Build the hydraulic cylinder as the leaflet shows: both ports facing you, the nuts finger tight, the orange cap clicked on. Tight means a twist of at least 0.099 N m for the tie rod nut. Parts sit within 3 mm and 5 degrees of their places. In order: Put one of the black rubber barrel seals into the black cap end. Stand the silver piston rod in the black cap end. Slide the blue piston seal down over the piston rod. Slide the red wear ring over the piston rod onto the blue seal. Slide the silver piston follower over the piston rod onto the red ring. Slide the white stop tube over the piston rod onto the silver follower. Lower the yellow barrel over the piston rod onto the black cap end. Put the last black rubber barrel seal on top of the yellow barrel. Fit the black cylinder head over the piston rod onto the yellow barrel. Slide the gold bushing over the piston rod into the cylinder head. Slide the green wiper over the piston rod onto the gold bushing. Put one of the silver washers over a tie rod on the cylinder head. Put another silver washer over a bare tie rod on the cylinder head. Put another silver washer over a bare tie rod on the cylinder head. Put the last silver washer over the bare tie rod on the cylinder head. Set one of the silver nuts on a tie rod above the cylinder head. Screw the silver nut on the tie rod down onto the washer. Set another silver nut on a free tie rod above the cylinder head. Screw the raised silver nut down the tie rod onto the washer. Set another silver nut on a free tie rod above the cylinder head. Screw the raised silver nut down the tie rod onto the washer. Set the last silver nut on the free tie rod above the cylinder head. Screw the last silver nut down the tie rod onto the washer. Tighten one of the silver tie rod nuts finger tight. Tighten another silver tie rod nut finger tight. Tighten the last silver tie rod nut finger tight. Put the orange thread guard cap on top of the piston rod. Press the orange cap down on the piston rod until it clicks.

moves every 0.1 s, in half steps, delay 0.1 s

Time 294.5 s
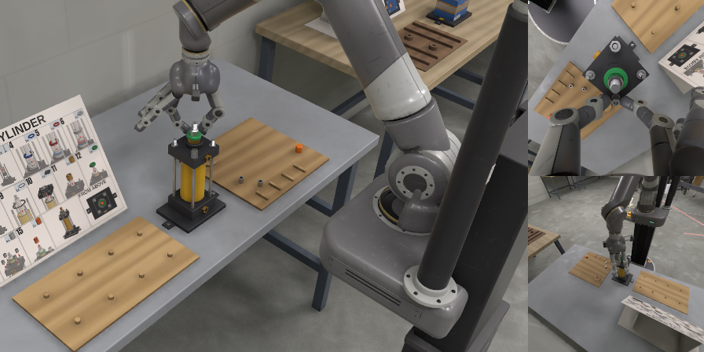C538 R482720576500600501401500485016t500478676i530622659m500518677r470620662e540596518

R500500500500396500500t500505500
R501500498500410500500m500496500e514498514
R501500498500488500500t500502500i500501499m500494500
R498500499500568500500t500503499i500500501m500494498
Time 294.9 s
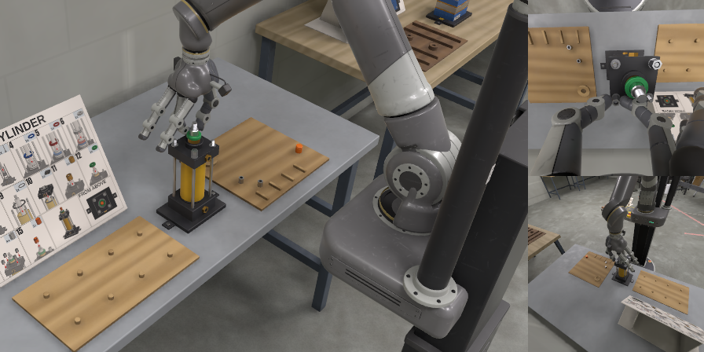C538 R483720576500600501432500427011t500481676i530624657m500516679r470624657e544595523

R500500500500600500500t500508497i500496504m500486494r500496504
R502500501500606500500t500513494i500493506m500480490r500493506
R502500501500606500500t500514494i500493506m500479490r500493506
R500500503500604500500t500510496m500484493e476506473
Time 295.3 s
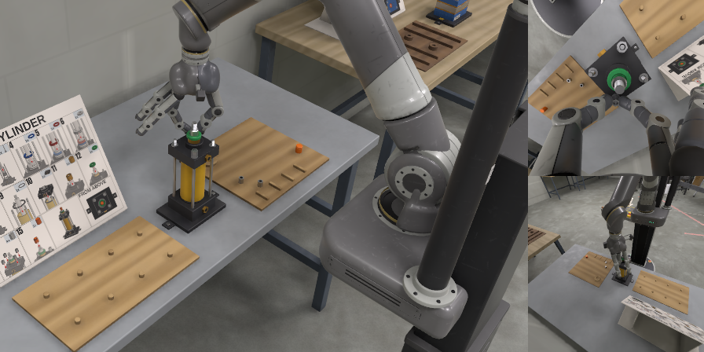C538 R482720576500600501400500494007t500483675i530620661m500514678r470620661e540595519

R500500503500604500500t500503499i500502499m500495498r500502498
R502500501500596500500t500499500i500505496m500501500r500505496
R502500501500558500500t500497500m500502500
R502500501500520500500t500496500i500502498m500503500
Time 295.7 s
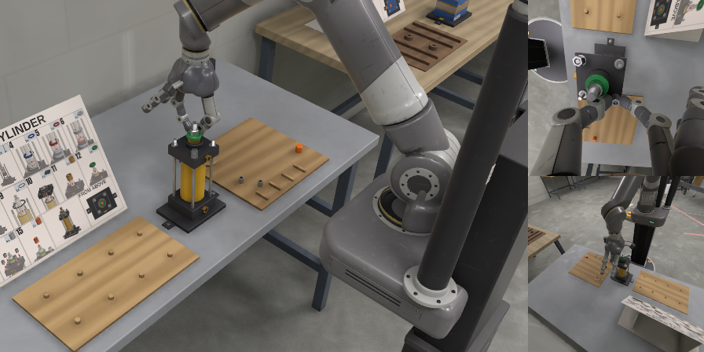C538 R482720576501600500422500563010t500482676i530621660m500515678r470621660e535597514

Rt500496500m500503500
Rm500503500
R498498499500490500500t500499500i500501499m500503500r500501499
R498500499500454500500i500502498
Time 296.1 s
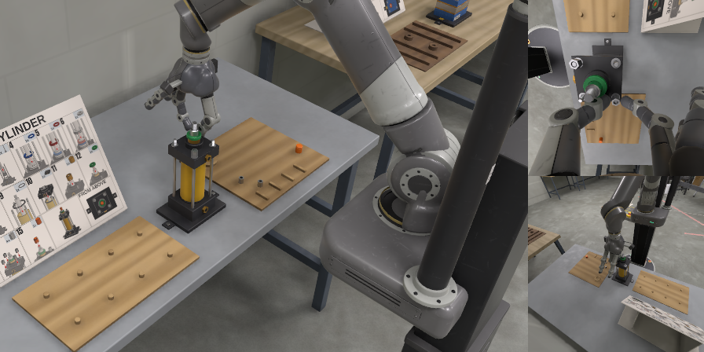C538 R482720577501600500424500565017t500478676i530622659m500519678r470623659e535597513

R500500500500414500500
R500498500500396500500r500501499
R500498500500396500500i500501499r500501499
R501500498500396500500
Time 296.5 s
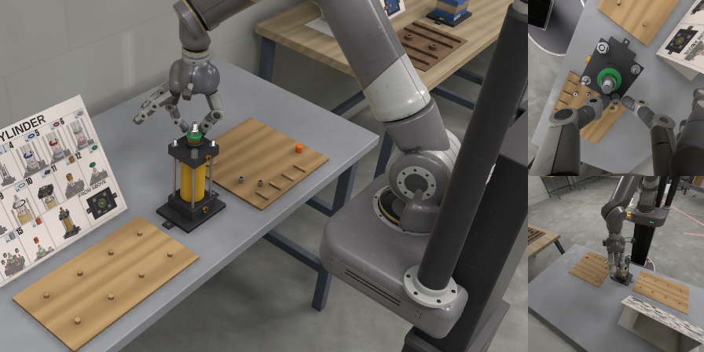C538 R482720576500600501400500505019t500478676i530624657m500520678r470624658e538596517

R501500498500396500500t500504500m500495500e517496517
R501500498500396500500m500494500
R500500497500410500500t500504500
R500500500500486500500t500504500m500494499
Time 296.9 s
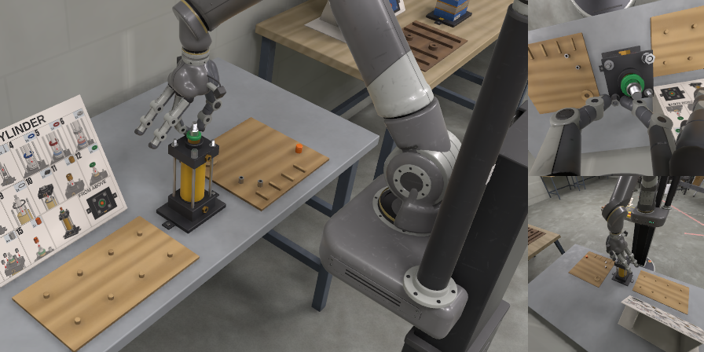C538 R483720576500600501427500432012t500480676i530624657m500516679r470624657e543595522

R499500502500568500500t500502499m500495498
R499502502500602500500t500507497i500495504m500487494r500495504
R499502502500606500500t500512495i500493506m500480491r500493506
R502500501500606500500t500513494i500492506m500479490r500492506e477506474
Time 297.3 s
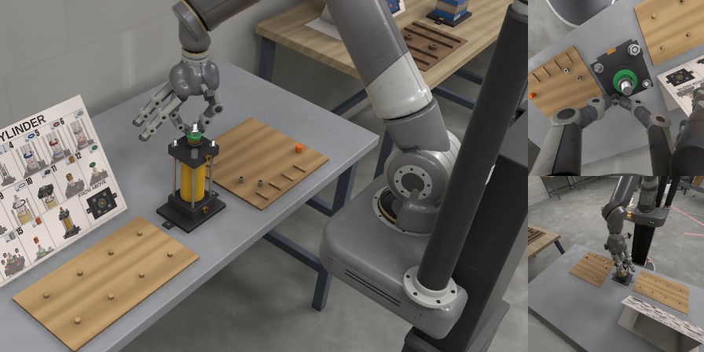C538 R482720576500600501404500473008t500482675i530622659m500514677r470622659e542595520

R502498501500606500500t500510496i500496503m500485493r500496503
R502498501500604500500t500503499i500502499m500495498r500502499
R502498501500588500500t500498500i500505496m500501500r500505496
R502498501500514500500t500497500m500502500
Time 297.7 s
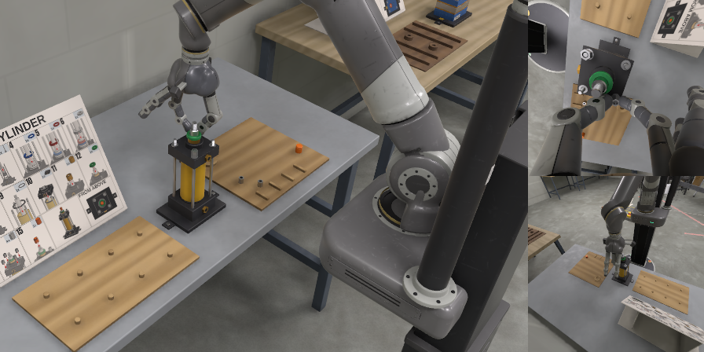C538 R482720576501600500414500551009t500482675i530619662m500514678r470620661e537597515

R500500500500434500500t500496500m500503500
R500500500500400500500r500500499
R500500500500392500500r500499500e518494519
R501500498500394500500t500501500
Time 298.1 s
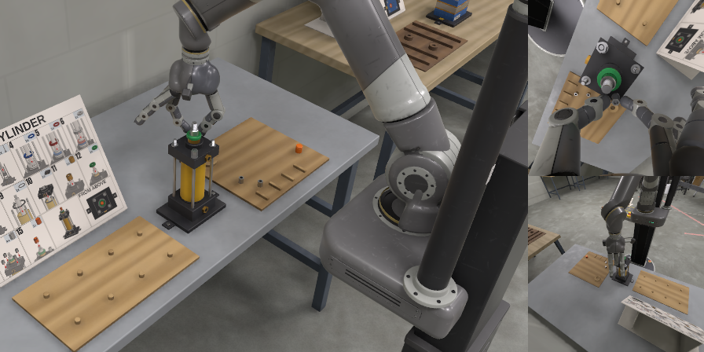C538 R482720576501600501400500506016t500478675i530621659m500517678r470615665e539596517

R500498497500396500500t500503500i500503498m500496500r500511491
R500498500500396500500t500504500r500513489
R501500498500410500500i500502498m500496500
R501502498500486500500t500504501m500501500
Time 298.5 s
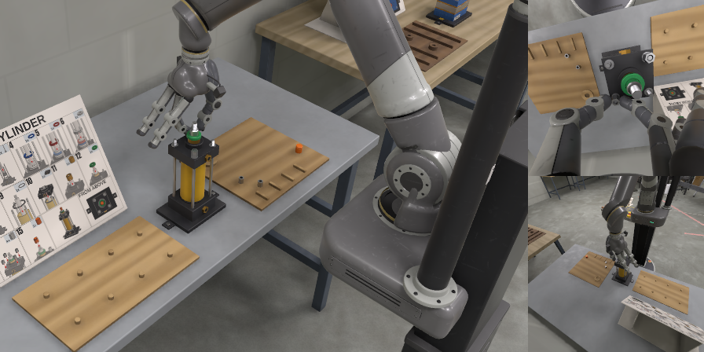C538 R483720576500600501426501432011t500480675i530624657m500516678r470620661e543595522

R500500500500568500500t500503499i500499501m500492497r500503497
R499500502500602500500t500508496i500495504m500484493r500499500
R499500502500606500500t500512494i500493506m500477490r500496503e476506476
R502500501500604500500i500492506m500480491r500495504
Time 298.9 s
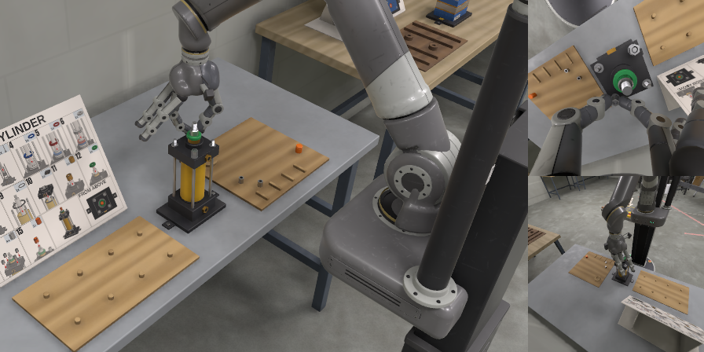C538 R482720576500600501403501474008t500482675i530621660m500514677r470617664e542595521

R502500501500604500500t500509497m500484494
R502498501500604500500t500503499i500501499m500495498r500503498
R502498501500590500500t500499500i500505496m500501500r500505496
R502500501500514500500t500498500m500502500
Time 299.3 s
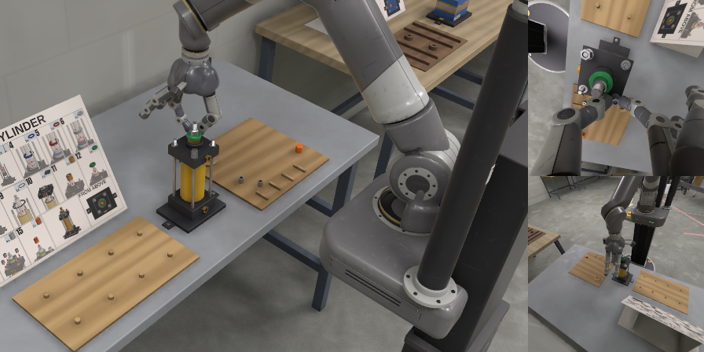C538 R482720576501600500414501551009t500482675i530617663m500514678r470613667e537597515

R500500500500432500500t500497500m500503500e510496510
R500500500500398500500r500500501
R501500498500394500500t500498500r500501500
R501500498500396500500t500500499r500499501
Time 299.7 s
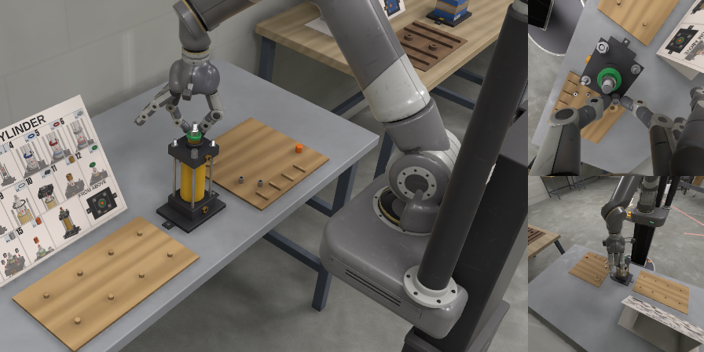C538 R482720576501600501400501506015t500479675i530620660m500517678r470617664e538596517

R500498500500396500500t500503500i500504497m500496500r500508492
R500498500500394500500
R501500498500410500500t500503501m500496500
R501500498500486500500t500500501m500501500
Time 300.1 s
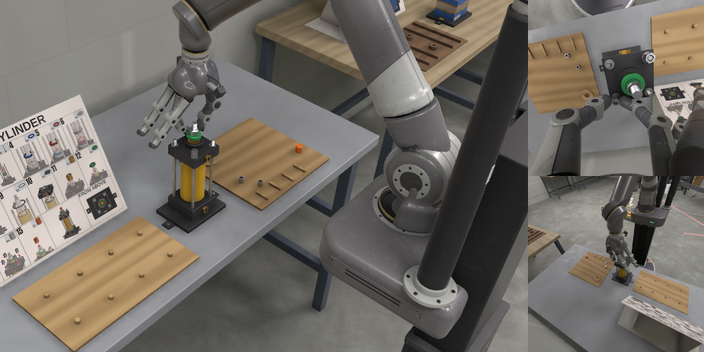C538 R483720576500600501427501432012t500481675i530624657m500516678r470619662e543595522

R500500500500568500500t500503499i500498502m500492497r500504496e484502482
R497502500500602500500t500509496i500493506m500483493r500501499
R499502502500606500500t500513494i500493506m500478490r500497503
R500500503500606500500i500492506r500494504
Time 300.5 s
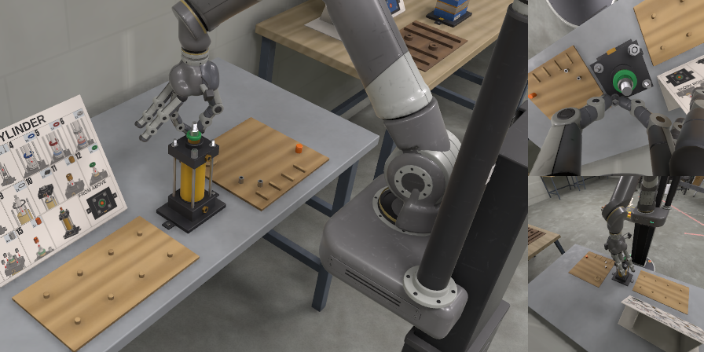C538 R482721576500600501404501474008t500482675i530621660m500513677r470617663e541595520

R500498503500604500500t500510496m500485493r500496503
R502498501500604500500t500503499i500501499m500495498r500501499
R502498501502598501500t500499500i500505496m500501500r500502499e479506472
R502498501502560501500t500497500m500502500r500502498
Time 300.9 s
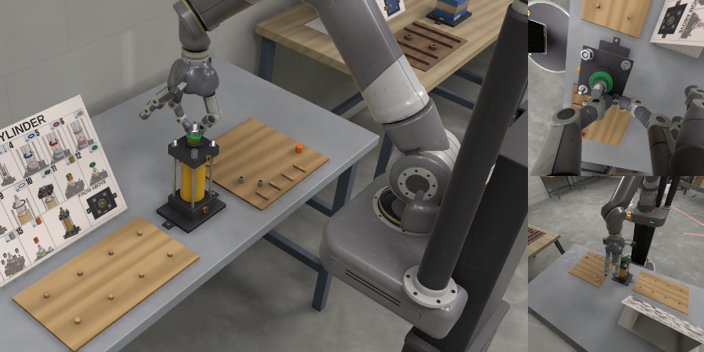C538 R482720576501600500415500552009t500482675i530616664m500514677r470614666e537597516

R502498501500518500500t500496500m500503500r500502499
R502500501
Rt500499500r500502499
Ri500502498m500503500r500504497
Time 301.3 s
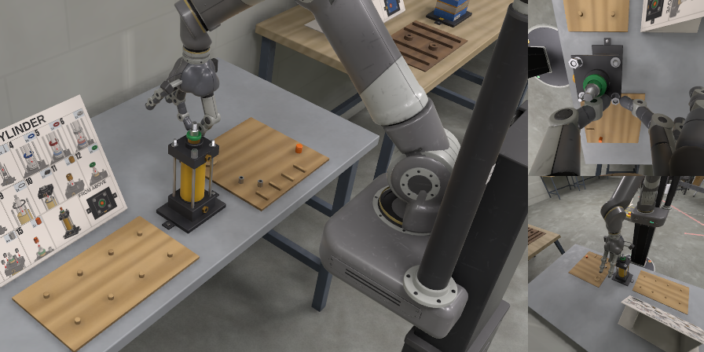C538 R482720577501600501425500566015t500478675i530620661m500517678r470617664e535597513

Ri500503497r500505495
R498500499t500500501i500504497r500506495
hold
Rt500499500
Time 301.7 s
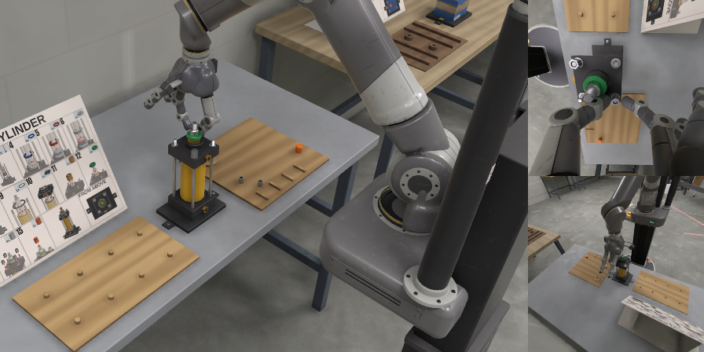C538 R482720577501600501425500566018t500478676i530624657m500519678r470620661e535597513

Rr500503497
hold
Rr500502498
R500500500500476500500r500504497
R500500497500432500500
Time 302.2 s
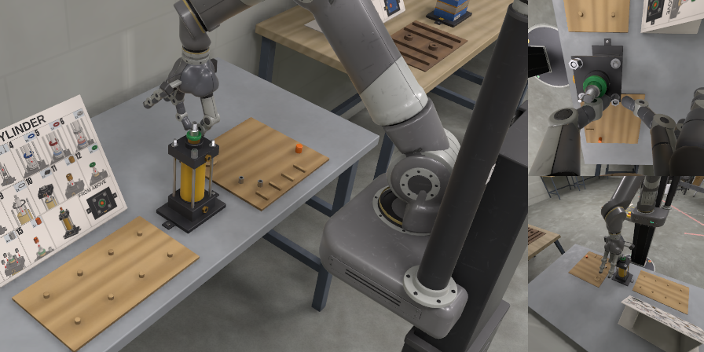C538 R482720577501600501424500566018t500478675i530624657m500520678r470621660e535597513

R500500500500404500500r500502498
R502500501500396500500
R500500500500396500500
R501498498500396500500
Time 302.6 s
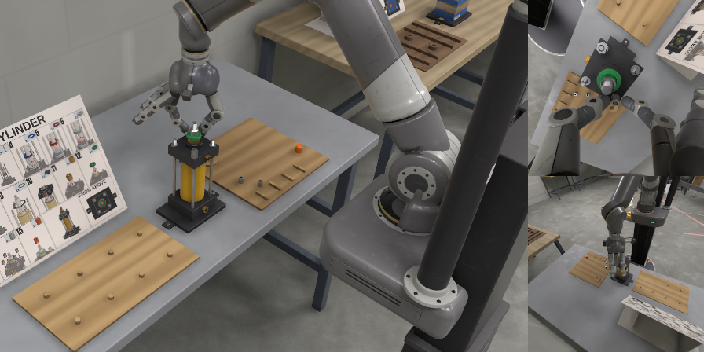C538 R482721576500600501400500506019t500477675i530624657m500520678r470624657e539596518

R501498498500396500500t500504500m500496500e517496517
R501500498500396500500
R500502500500444500500t500504500
R500500500500532500500t500499500m500496500
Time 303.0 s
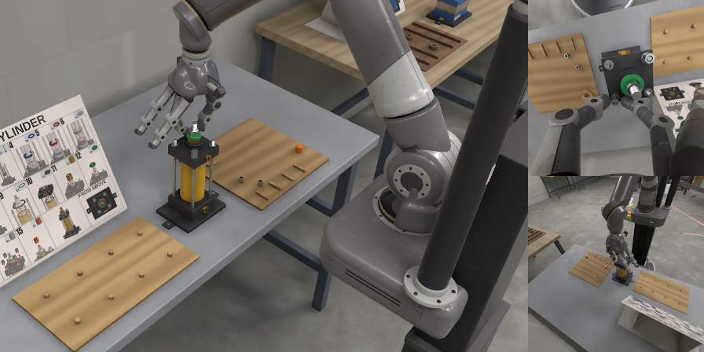C538 R483720576499600501428500431014t500479676i530624657m500517678r470624657e544595522

R498500499500590500500m500496500
R497500500500604500500t500502499m500497499
R500500503500606500500t500509497i500496504m500490495r500495504
R502500501500606500500t500515495i500493506m500483492r500493506
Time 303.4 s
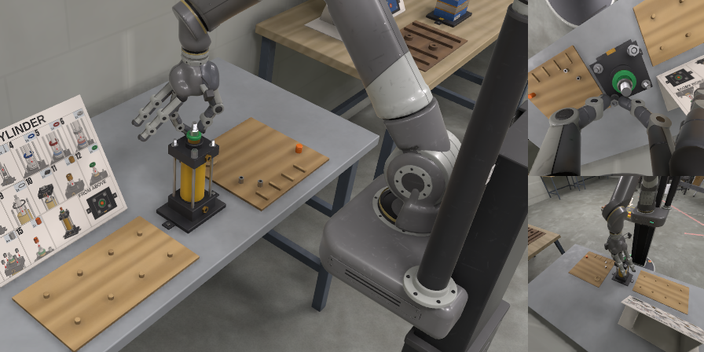C538 R482720576500600501404500473011t500479676i530624657m500514678r470624657e541595520

R502500501500604500500t500506498i500497502m500491497r500497502e476506473
R502498501500604500500t500497501i500503497m500501501r500504497
R500498500500556500500t500495501m500502501
R500500500500468500500t500495500m500503500
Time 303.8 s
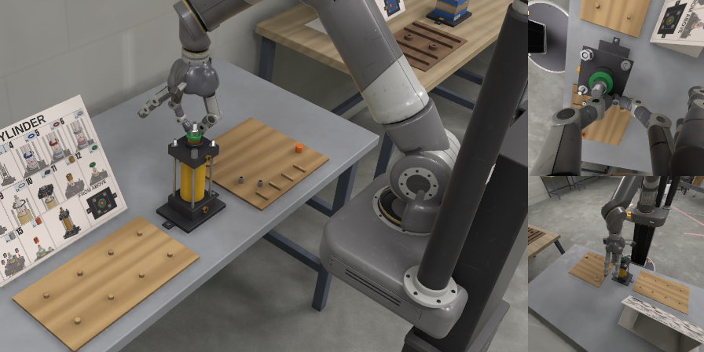C538 R482720576501600501415500553010t500481675i530620660m500514678r470621660e536597514

R502500501500410500500t500496500
R500500500500394500500t500499500m500503500
R500500497500394500500t500501500m500503500
R500500497500396500500t500501500m500503500
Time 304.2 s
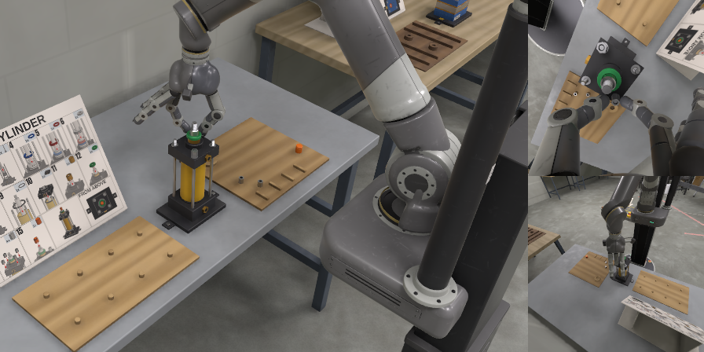C538 R482721576500600501400500506017t500477676i530624657m500517678r470624657e539596518

R501498498500396500500t500505500i500501499m500495500
R503500500500396500500m500496500e517498517
R500500500500444500500t500504500m500495500
R498500499500532500500t500505500m500495500
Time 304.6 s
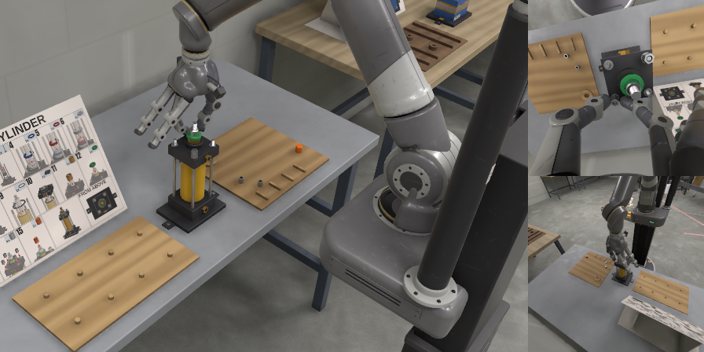C538 R483720576499600501428500431012t500480676i530624657m500516678r470624657e544595522

R497500500500590500500t500503499i500499501m500496498
R499500502500604500500t500508497i500495504m500488495r500497503
R500500500500606500500t500513494i500493506m500481491r500493506
R500500500500606500500t500513494i500492506m500480491r500491508
